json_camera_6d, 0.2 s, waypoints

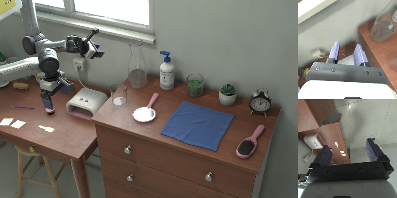R -364 -4 1566, 3 79 62, -44 56 -70, 94. L -255 -244 2004, 56 6 82, 52 75 -41, 40. Base. Camera 2173, -3 -79 -62
{"right": {"position": [-0.364, -0.004, 1.566], "rotation": [0.898, 0.252, -0.360, -0.439, 0.564, -0.700], "gripper": 0.094}, "left": {"position": [-0.255, -0.244, 2.004], "rotation": [0.637, -0.664, -0.392, 0.525, 0.746, -0.411], "gripper": 0.040}, "base": [0.000, 0.000, 0.000]}

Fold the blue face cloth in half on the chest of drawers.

{"right": {"position": [-0.364, -0.004, 1.566], "rotation": [0.898, 0.252, -0.361, -0.439, 0.564, -0.699], "gripper": 0.094}, "left": {"position": [-0.254, -0.244, 2.005], "rotation": [0.610, -0.698, -0.376, 0.548, 0.714, -0.436], "gripper": 0.040}, "base": [0.000, 0.000, 0.000]}
